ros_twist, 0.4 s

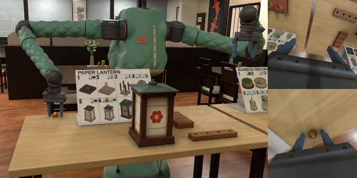R 391 -617 16, 0 0 -100, -33 -94 0, 55. L 688 343 367, 0 0 -100, 0 -100 0, 110. Base. Camera 1858 -632 473, -93 30 -21, 30 95 3

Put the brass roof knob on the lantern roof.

right_twist: {linear: {x: 0.000, y: 0.001, z: -0.002}, angular: {x: 0.01, y: 0.00, z: -0.01}}
right_gripper: {position: 0.015}
left_twist: {linear: {x: 0.000, y: 0.000, z: 0.000}, angular: {x: 0.00, y: 0.00, z: 0.00}}
left_gripper: {position: 0.110}
cmd_vel: {linear: {x: 0.000, y: 0.000}, angular: {z: 0.000}}
